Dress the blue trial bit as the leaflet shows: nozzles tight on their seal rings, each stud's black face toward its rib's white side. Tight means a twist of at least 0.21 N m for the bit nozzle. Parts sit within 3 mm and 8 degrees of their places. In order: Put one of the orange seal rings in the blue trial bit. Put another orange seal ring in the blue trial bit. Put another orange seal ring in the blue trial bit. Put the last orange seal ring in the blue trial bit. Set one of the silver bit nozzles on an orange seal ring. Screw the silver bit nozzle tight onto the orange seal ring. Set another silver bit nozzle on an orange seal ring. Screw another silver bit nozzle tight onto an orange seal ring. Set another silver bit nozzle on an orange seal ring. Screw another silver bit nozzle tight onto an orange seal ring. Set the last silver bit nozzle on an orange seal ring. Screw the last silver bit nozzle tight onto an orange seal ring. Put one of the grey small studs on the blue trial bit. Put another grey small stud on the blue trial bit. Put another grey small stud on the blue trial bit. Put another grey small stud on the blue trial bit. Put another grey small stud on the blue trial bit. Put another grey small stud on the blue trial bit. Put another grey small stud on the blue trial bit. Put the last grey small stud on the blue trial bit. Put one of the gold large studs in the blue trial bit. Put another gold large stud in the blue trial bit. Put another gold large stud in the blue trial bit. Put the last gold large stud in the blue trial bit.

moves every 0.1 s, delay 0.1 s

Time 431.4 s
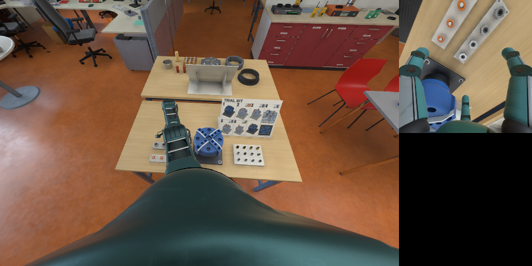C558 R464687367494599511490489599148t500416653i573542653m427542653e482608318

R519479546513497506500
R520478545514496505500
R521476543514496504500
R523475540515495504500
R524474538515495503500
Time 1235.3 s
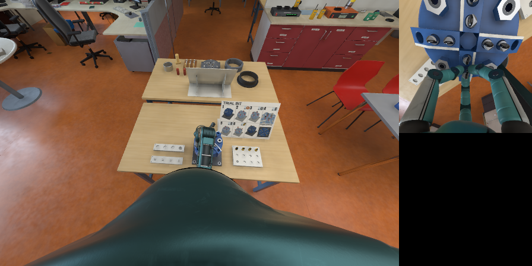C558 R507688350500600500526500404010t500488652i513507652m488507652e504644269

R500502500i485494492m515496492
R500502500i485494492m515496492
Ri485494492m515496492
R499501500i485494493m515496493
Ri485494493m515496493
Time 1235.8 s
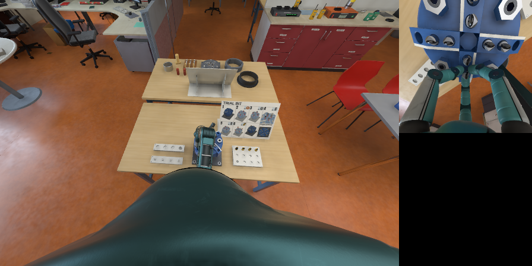C558 R507689350500600500526500404010t500488652i513507652m488507652e504644269

Ri485494493m515496493
Ri485494492m515496492
R500501500500502500500t500508495i485494492m515496492
R500501500500504500500i485494492m515496492
R500501500500504500500i485494493m515496493
Rt500509496i485494492m515496493
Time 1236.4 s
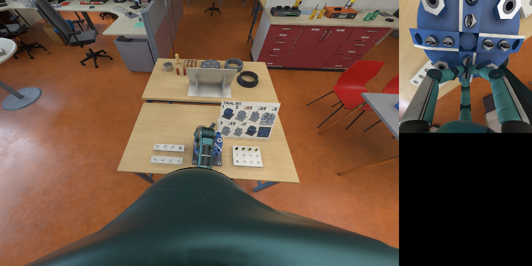C558 R507689350500600500524500403010t500487652i513507652m489507652e504644269

Ri485494492m515496493
Ri485494492m515496493
Rt500508496i486495493m514496493
R500502500t500504498i493497497m507498497
Rt500499500i500500501m500500501
Ri501500500m499500500
Rt500499500i502501500m499501500
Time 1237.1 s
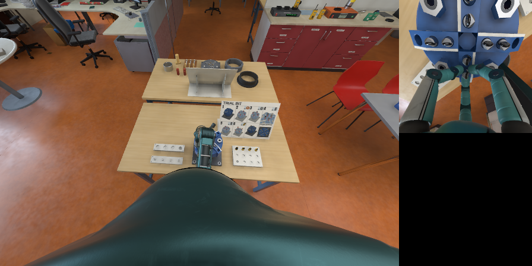C558 R507688350500600500522500402013t500486652i514508652m488507652e504644269

Rt500498500m498501500
Ri502501500m498501500
Rt500497500i502501500m498501500
Ri502501500m497501500
hold
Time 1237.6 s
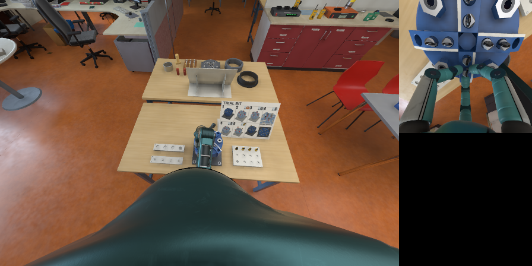C558 R507689350500600500522500402016t500484651i515509651m486508651e504644269

Ri502501501
Rt500498501i502501501m498501501
hold
Ri503501501
R500500499
R500498499t500498501
R500495499i502501501
R501491500i499499500
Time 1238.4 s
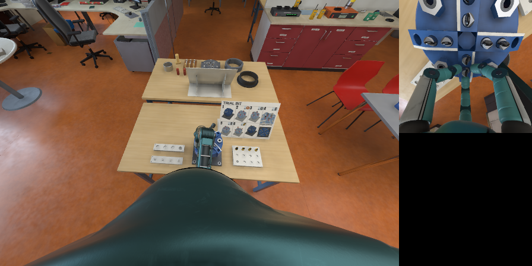C558 R507688350500600500522500402021t500482652i518510652m484509652e504644268

R501488501
R500487501
R500489501
R500491501
R500494500
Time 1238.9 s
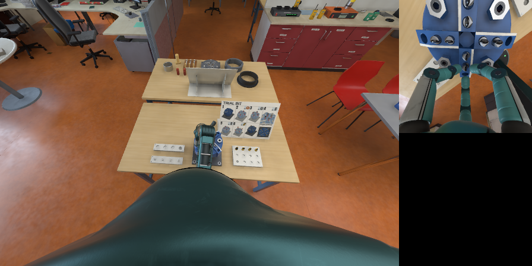C558 R507683350500600500522500402020t500482652i516509652m484509652e504644270

hold
hold
R501498500t500499500i501500500
R504488501500499500500t500495500i504502500m496502500
R509476502500497500500
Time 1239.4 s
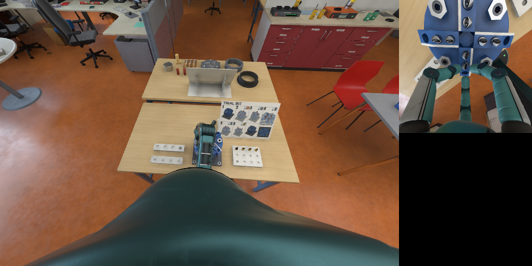C558 R507680350500600500523500403022t500480652i517510652m483510652e504644271

R520471504500494500500
R531473506500490500500
R542484509499487500500
R549495511499485500500
R553500512500485500500
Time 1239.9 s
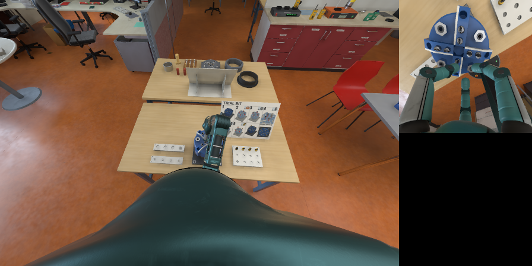C558 R524670353500600500540500408029t500477652i520511652m480511652e512640281

R555500511500485500500
R554499510500485500500
R552499509500485500500
R552497510500484500500
R553495511500483499500
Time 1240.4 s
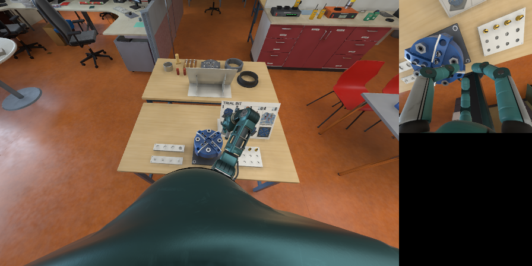C558 R551669358499600499563500422029t500477652i520511652m480511652e529630292

R547494510501484499500
R539495509501485500500
R530496507500488500500
R524497506500491499500
R517498504500494499500
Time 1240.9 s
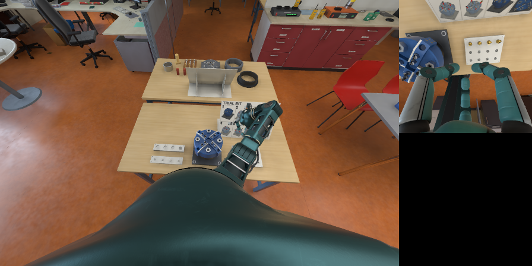C558 R570667363500600500580500440029t500477652i520512652m480511652e543615301

R512499502500495500500
R508499501500497500500
R505499500500498500500
hold
R501499500
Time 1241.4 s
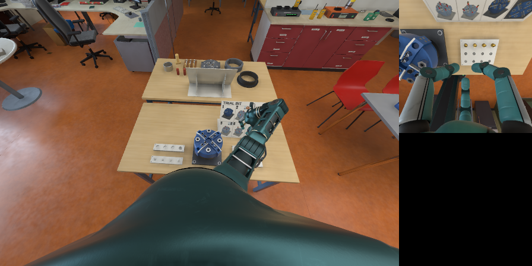C558 R574667363500600500583500444029t500477652i520511652m480511652e547610303

hold
hold
hold
R500503500
R500508500e499508500
R500513500e499515499
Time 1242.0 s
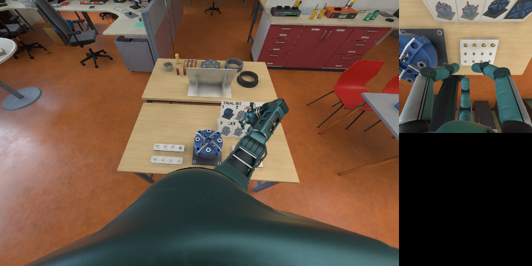C558 R575667363500600500583500444029t500477652i520512652m480511652e547609303

R499518500e499521499
R500521500e500522500
R500527500e500524500
R500530500e500524500
R500528500e500524500
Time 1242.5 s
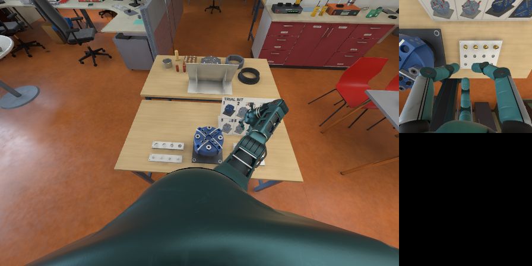C558 R575668363500600500583500444029t500477652i520511652m480511652e547609303

R500525500e500524500
R500523500e500524500
R500523500e500524500
R500523500e500524500
R500523500e500524500
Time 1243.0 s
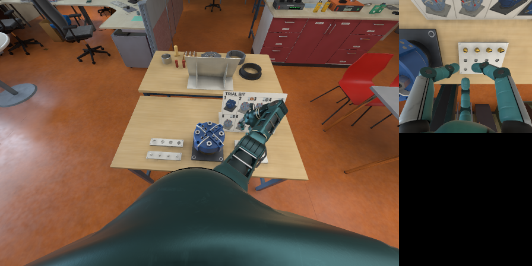C558 R575669363500600500583500444029t500477652i520511652m480511652e547608303

R500523500e499524500
R500523500e499524500
R499523500e499524500
R500523500e500523500
R500523500e500523500
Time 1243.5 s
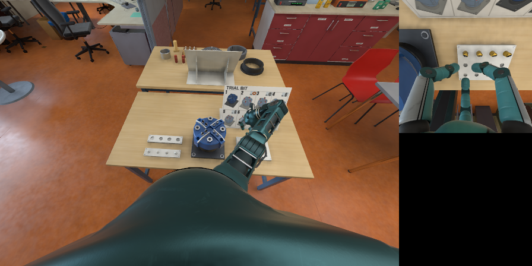C558 R575668363500600500583500444029t500477652i520511652m480511652e547609303

R500523500e500523500
R500523500e499523500
R500523500e500523500
R500522500e500523500
R500522500e500523500
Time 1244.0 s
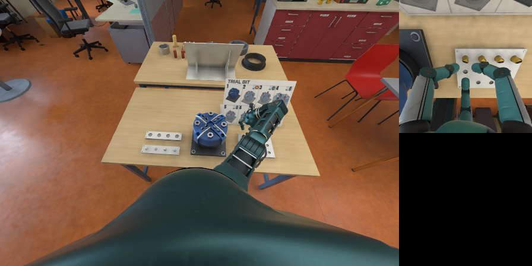C558 R575668363500600500583500444029t500477652i520511652m480511652e547609303

R500519500e499523500
R500514500e499521500
R500508500
hold
hold
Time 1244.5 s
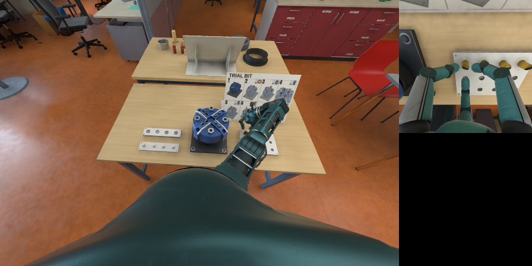C558 R575667363500600500583500444029t500477652i520511652m480511652e547609303

hold
hold
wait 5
R499503499
R499506499
R498509498
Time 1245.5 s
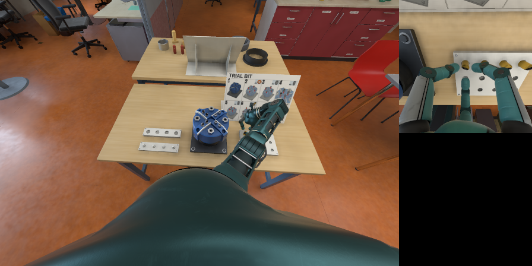C558 R574668363500600500583500444029t500477652i520511652m480511652e547609303

R498510499
R498512499
R499512499
R500510499
R501508500
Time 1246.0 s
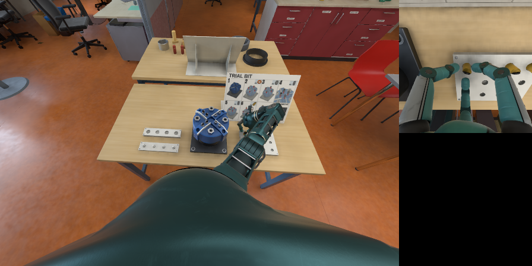C558 R574674362500600500583500444029t500477652i520511652m480511652e546610302

R501506501
R501505501
hold
R499502500
hold
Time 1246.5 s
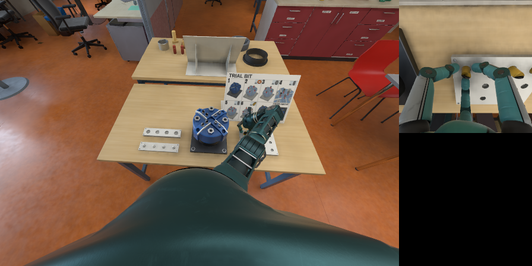C558 R574676363500600500583500444029t500477652i520511652m480511652e547610303

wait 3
Rt500502500i498499500m502499500
Rt500504500i497498500m504498500
Rt500504500
Rt500504500i496498500m504498500
Rt500504500m504498500
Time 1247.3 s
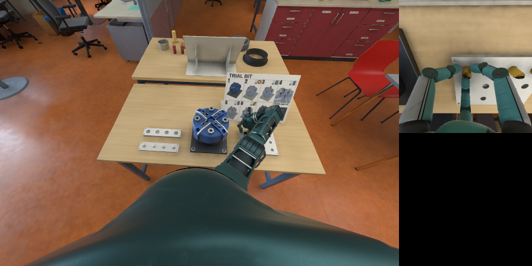C558 R574676363500600500583500444022t500481652i517510652m484509652e547610303

Rt500504500i496498500m504498500
Rt500504500i499499500m504498500
Rt500501500m501500500
R500501500t500504498i494497497m506497497
Rt500508496i489493494m510494494
Rt500510495i486492492m513492492
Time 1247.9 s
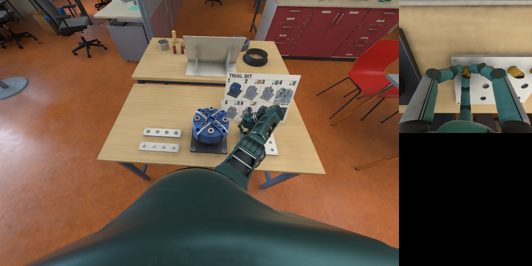C558 R574676363500600500583500444015t500485652i515509652m487508652e547610303

hold
hold
R500497500i487493493
R500490500e500492500
R500482500e500483500
R500474500e500477500
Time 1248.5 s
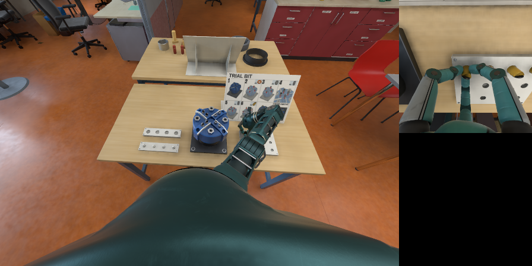C558 R574675362500600500583500444014t500486652i514508652m487507652e547610303

R500471500e499478499
R500474500e500479500
R500478500e500480500
R500481500e500480500
R500480500e500480500
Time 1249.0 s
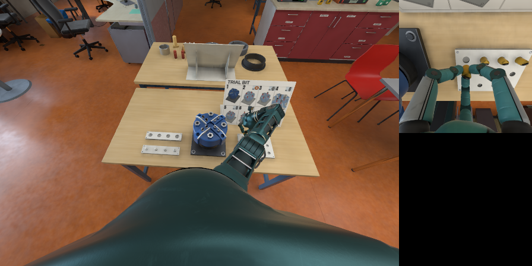C558 R574674363500600500583500444014t500486652i514508652m487507652e547609303

R500480500e500479500
R500479500e500479500
R500479500e500479500
R500479500e500479500
R500482500e500479500
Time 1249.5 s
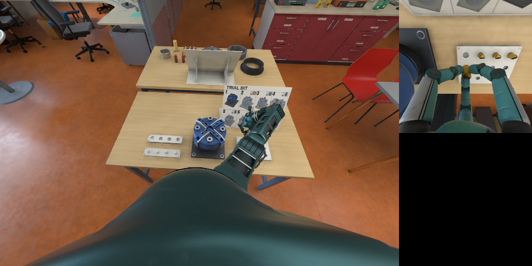C558 R574674363500600500583500444014t500486652i514508652m487507652e547609303

R499487500e500480500
hold
hold
hold
hold
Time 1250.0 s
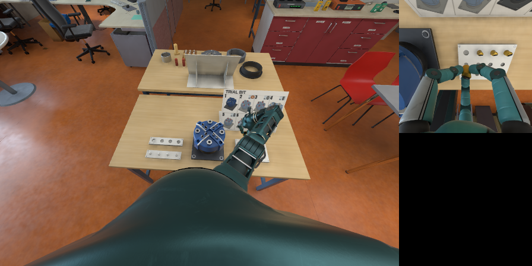C558 R574676363500600500583500444014t500486652i514508652m487507652e547610303

hold
R492491508497500498500
R483483516494500496500
R472474523492501494500
R465471524491503493500
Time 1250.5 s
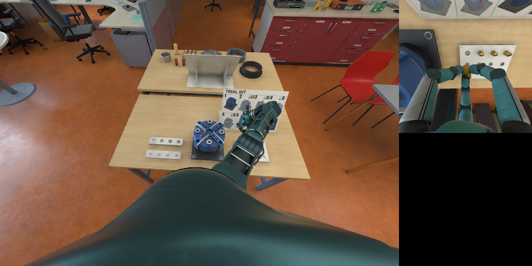C558 R570672367503600494583494444014t500486652i514508652m487507652e542607308

R461468525491504492500
R460468524492505491500
R460469522494506491500
R459471520495507491500
R457473518496508491500
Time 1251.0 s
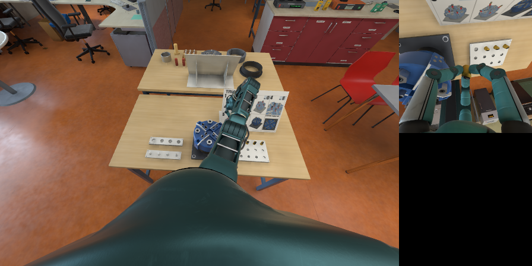C558 R550656378517597480575474439014t500486652i514508652m487507652e528602319

R455476516497508492500
R451481513498509493500
R447486510498510493500
R445493505499510493500
R446499501499510494500
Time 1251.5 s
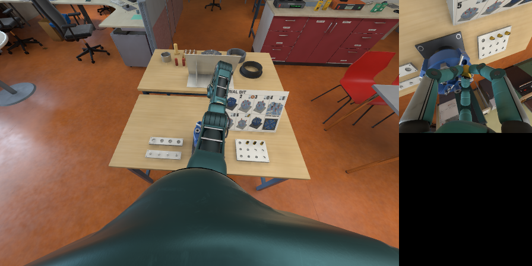C558 R526646385526592471560462430013t500486652i514508652m487507652e511599325

R447507497500510495500
R450514494500509495500
R458520492500507496500
R468522492500505497500
R484522492
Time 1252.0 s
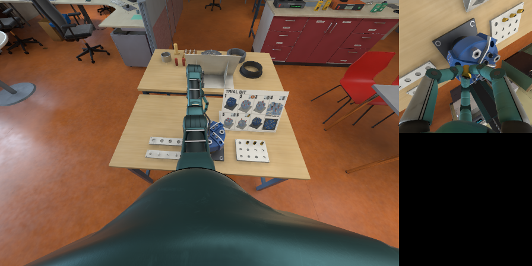C558 R503651383529590467546457422013t500486652i514508652m487507652e498603324

R496521492
R504516493
R505511495
R504506497
R503504498
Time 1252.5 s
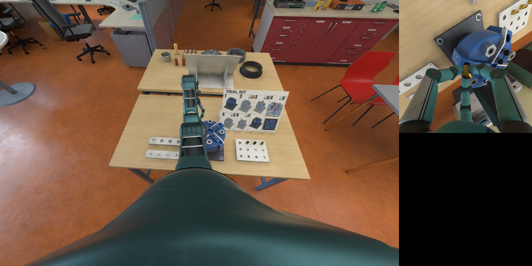C558 R500660380529590467544457421013t500486652i514508652m487507652e496609319

Rm512494493
R501500500
Rt500509495m512494493
Rm512494493
Rm512494494
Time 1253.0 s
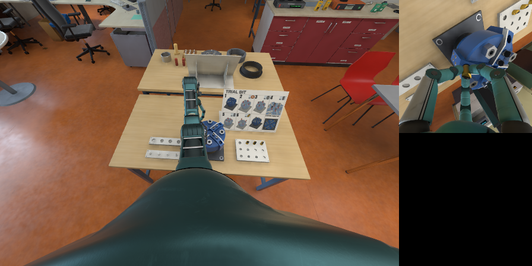C558 R501661379529590467544457421013t500486651i514508652m487507651e496610319

hold
Rm512494494
Rm513494494
Rm513494494
Rm513494494
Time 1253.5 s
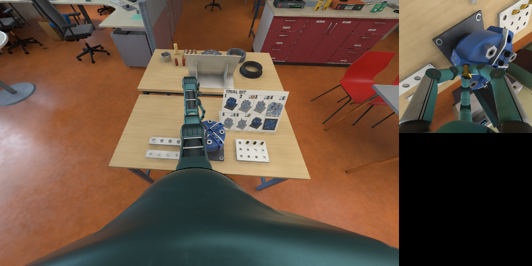C558 R501661379529590467544457421013t500486651i514508652m487507652e496610319

R499500499m513494493
R499500498m513494493
Rm513494493
R500501498m513494493
Rt500509496m513494493
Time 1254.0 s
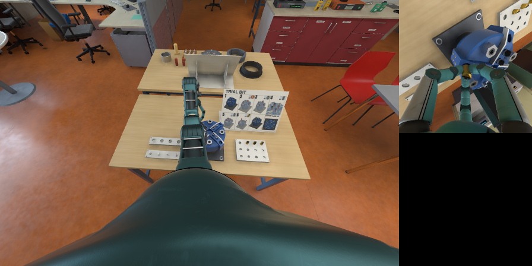C558 R500662379529590467544457421013t500486651i514508652m487507652e496611319

R500502499m513494493
Rm513494493
R500502499m513494493
R501501499m513494493
R501502499m513494493
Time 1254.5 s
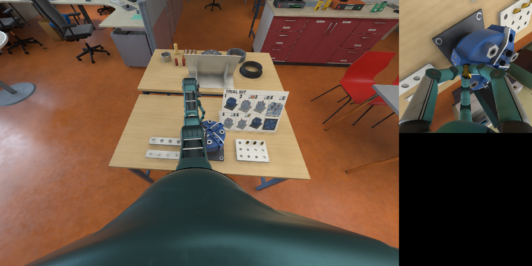C558 R500663378529590467544456421013t500486652i514508652m487507652e496611318

R501501500m513494493
R501502500m513494493
Rm513494493
R500502499m513494493
R501502499m513494493
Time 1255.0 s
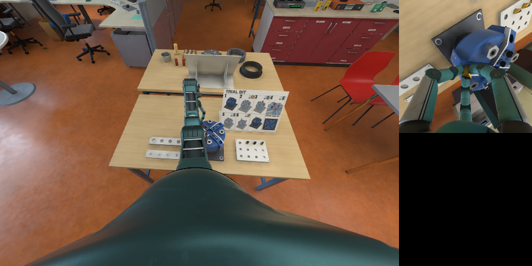C558 R501663378529590467544457421013t500486652i514508652m488507652e497611318

R501502499m513494493
Rm513494493
Rm513494493
Rm513494493
Rm513494493
Rm513494493
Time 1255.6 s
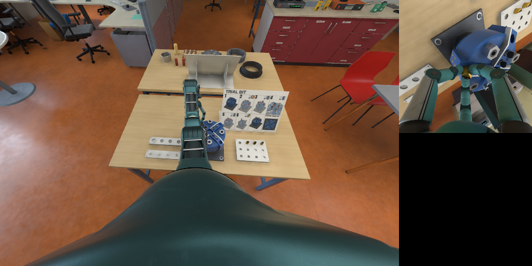C558 R501664378529590467544457421013t500486652i514508652m488507652e497612318

R500500500m513495493
Ri488493494m513495493
R500501499m513495493
Rm513495493
R500500499m513495493
R501499499m513495493
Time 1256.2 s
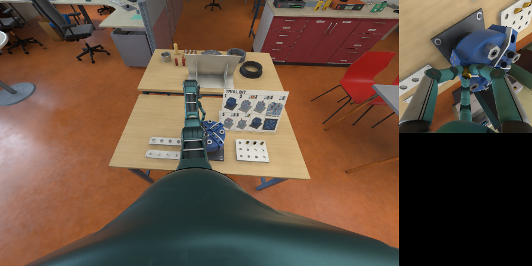C558 R501664378529590467544457421013t500486652i514508652m488507652e497612317

R501500499m513495493
R501501500m513495493
Rm513495493
R500499500m513495493
Rm514495493
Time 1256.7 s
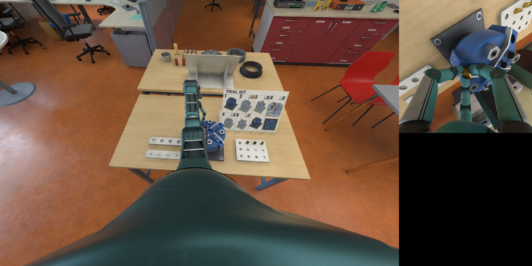C558 R501664377529590467544457421013t500486652i514508652m488507652e497612317

Rm514495493
Rm514495493
Rm514495493
Rt500507497i490494495m511496494
R500500500t500503499i496498498m504498498
Rt500499500i501500500m499500500
hold
Rt500498500i501501500m499501500
